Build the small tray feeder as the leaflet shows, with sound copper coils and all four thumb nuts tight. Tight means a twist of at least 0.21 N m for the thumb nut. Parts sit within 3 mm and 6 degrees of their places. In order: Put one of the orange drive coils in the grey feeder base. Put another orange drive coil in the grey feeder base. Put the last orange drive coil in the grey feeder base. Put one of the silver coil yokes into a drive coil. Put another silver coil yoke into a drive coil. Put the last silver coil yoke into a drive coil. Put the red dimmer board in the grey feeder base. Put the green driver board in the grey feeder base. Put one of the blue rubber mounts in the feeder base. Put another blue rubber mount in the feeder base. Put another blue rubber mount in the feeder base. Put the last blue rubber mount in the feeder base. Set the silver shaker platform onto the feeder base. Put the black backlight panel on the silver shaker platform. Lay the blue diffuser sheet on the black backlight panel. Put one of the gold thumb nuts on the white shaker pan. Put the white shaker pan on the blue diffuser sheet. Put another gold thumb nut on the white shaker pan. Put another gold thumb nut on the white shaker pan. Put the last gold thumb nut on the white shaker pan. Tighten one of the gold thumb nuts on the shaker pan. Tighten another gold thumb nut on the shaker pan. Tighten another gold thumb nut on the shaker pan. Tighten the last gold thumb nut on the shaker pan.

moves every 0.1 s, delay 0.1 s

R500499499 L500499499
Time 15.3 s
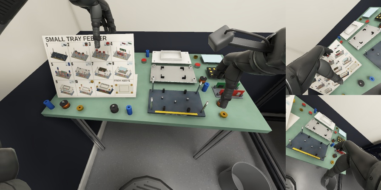C549 R553562310500600500524500597096t515488623i521606624m504606625r487607622l472604602e619521252 L466541352500600500476500403096t515512623i521394624m504394625r487393622l472396602e396532303 E514542

hold
Ri501500500r500489501l500498501
Ri502500500m501500500r500458494l502476507
Rm502500500r502436467l506446496
Rm502500500r503448447l507438468
Ri501500500r502475456l504461454
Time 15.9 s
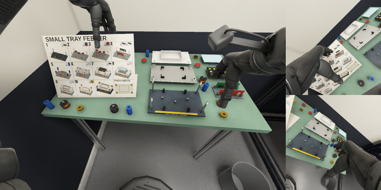C549 R553562310500600500524500597096t515488623i523605624m505606625r488551604l476564606e619521252 L466541352500600500476500403096t515512623i521394624m504394625r487393622l472396602e396532303 E514542

Rl502488462
Rl500500484
Ri500498501r500501495l501501494
R506499492500497500500t500506501i500491501m500494500 L507497497
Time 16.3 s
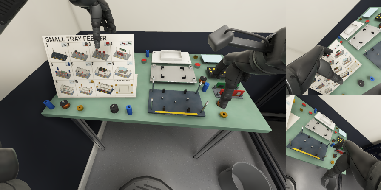C549 R553562310500600500524500597096t515488623i524605624m506606625r490539571l479539562e619521252 L466541352500600500476500403096t515512623i521394624m504394625r487393622l472396602e396532303 E514542

R514499480500492500500t500511501i500486501m500488500 L518496494
R524499468500486500500t500511501i500488500m500488500 L531493491
R531499460500482500500t500513500i500490499m500488500 L540492488
R535499455500480501500t500513500i500489500m500488500 L545492487
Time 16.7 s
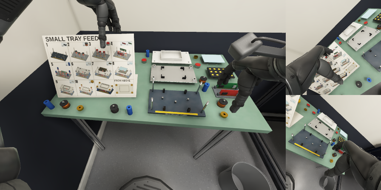C549 R559562301500600500510500600079t515499624i524591625m506595625r490540567l479539559e629528236 L475540350500600500476500403096t515512623i521394624m504394625r487393622l472396602e405528307 E514542

R535499454500480501500t500513500i500489500m500488500 L546494487
R534499454500479500500t500506500i500494500m500489500 L540500489e531488510
R533499455500479499500t500504500i500496500m500495500 L529508492
R533498455500479500500t500503500m500497500 L516509495
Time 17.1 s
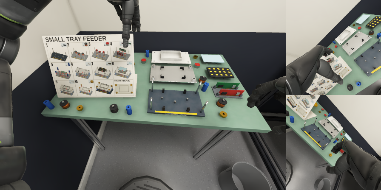C549 R574562283500600501480499598054t515511624i523580625m506580625r490540567l479539559e634544207 L492539346499600500476500403096t515512623i521394624m504394625r487393622l472396602e416524312 E514542

R533498455499479500500t500499500i501500500 L505505498
R533498455499479500500t500504500i500498500m500497500r500500499
R533499455499479500500t500502500i500499500m500499500e484531460
R533499455499479500500t500505500i499497500m500498500e485529468
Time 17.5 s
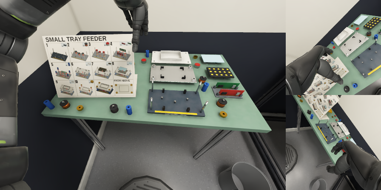C549 R588562264500600501453499588050t515514624i524578625m506578625r490540566l479539559e629559185 L495541346500600500476500403096t515512623i521394624m504394625r487393622l472396602e417525313 E514542

R534499455499479500500t500501500i500501500m500501500e486525476
R534499455499479499500i500501500e488521482 L499500500
R534498455499479499500e489514484
R532498458499480499500e490504484 L499499500
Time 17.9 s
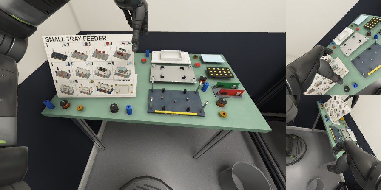C549 R602562246500600502429499570048t515516624i524578625m506578625r490540566l479539559e623568175 L495541345500600500476500403096t515512623i521394624m504394625r487393622l472396602e417525313 E514542

R530498461498481500500e491495483
R527500464498483500500e489484478
R525503467498484499500e483471470 Le500500500
R523506470499485499500e480461468
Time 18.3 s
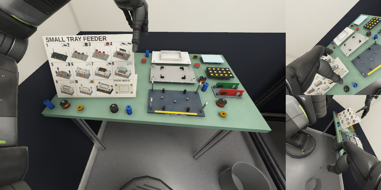C549 R613563231499600501415498552048t515516624i524578625m506579625r490540566l479539559e619566169 L495541345500600500476500403096t515512623i521394624m504394625r487393622l472396602e417525313 E514542

R522512472499484499500e480459473
R518526476500482499500e483470481
R514542481499480499500e487482487
R509551489499479500500e493484494
